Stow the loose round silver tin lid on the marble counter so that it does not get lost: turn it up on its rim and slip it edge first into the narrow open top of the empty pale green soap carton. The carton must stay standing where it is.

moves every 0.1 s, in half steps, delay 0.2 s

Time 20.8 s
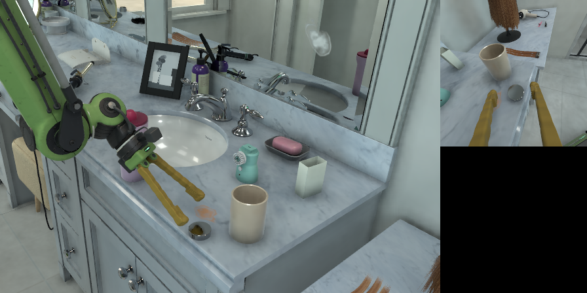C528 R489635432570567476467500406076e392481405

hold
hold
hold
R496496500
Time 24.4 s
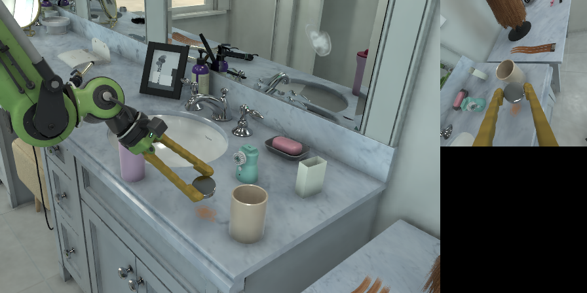C528 R495618432572569510472542414047e379469385

R550468533550492519500
R556482538547492523500
R567490545547492531500
R576494551549490543500
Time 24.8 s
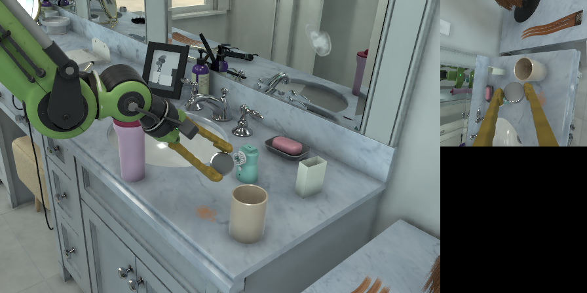C528 R507609440560568542467569435047e379467376

R580498552546488554500
R578500552538488558500
R569502547528488557500
R563506544518490556500
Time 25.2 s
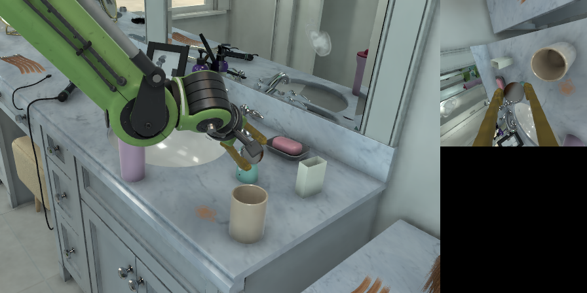C528 R523608452530567568444570455047e400477377

R558506538512490555500
R554504537505490552500
R550506533499492546500
R547508531494494543500
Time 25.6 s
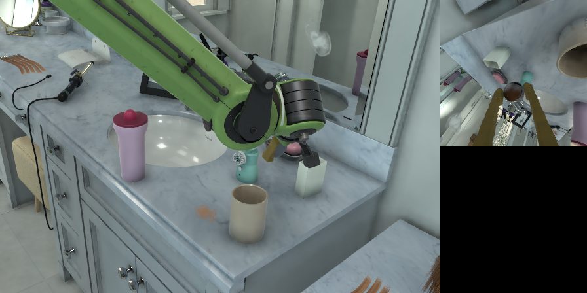C528 R535609459500567575425549456047e417488380

R545506530494494541500
R543508528492494537500
R541510526491494529500
R539510526489496525500
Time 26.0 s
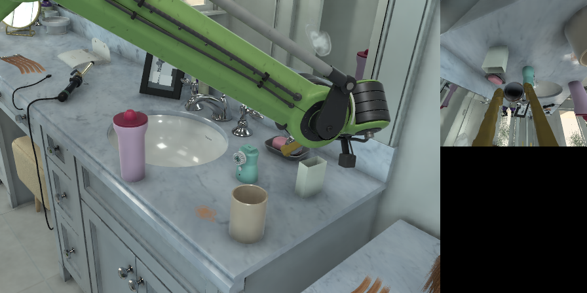C528 R547611467471566570415517449047e439512386

R537514524490498521500
R534516521495498513500
R526512515499500506500
R515508509
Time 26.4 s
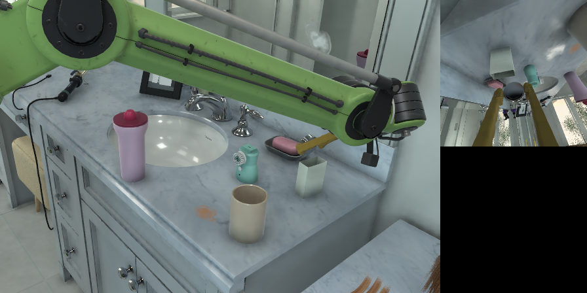C528 R555614471459565564416500446047e448527390

R505504506
R502500502
R500498500500500498500
hold
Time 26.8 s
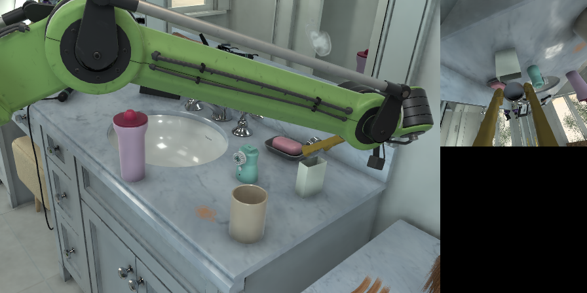C528 R558616473458565564416499446047e452536392

hold
R500498502
hold
R500498502
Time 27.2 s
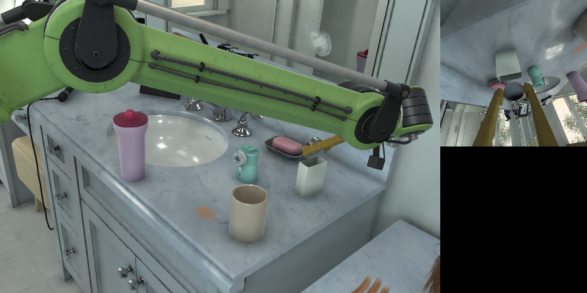C528 R558616473459565564416499446047e452535392

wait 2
R500496500
hold
R500498500
R500508502500502500500
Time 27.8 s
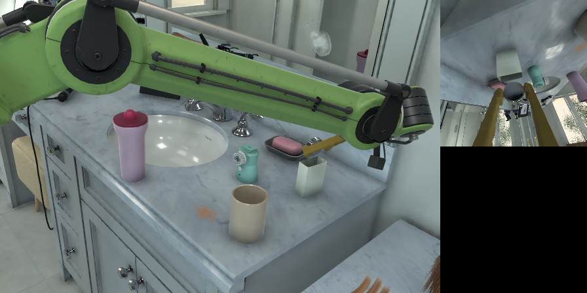C528 R558616473459565564416499446047e452536392

R502516502500504498500
R502518502500504498500
R500516500
R498516500
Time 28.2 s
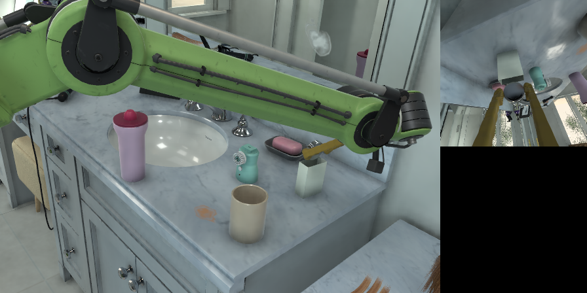C528 R559619473460565564415500448047e452536392

R498512500
R500506500
R500500500
hold
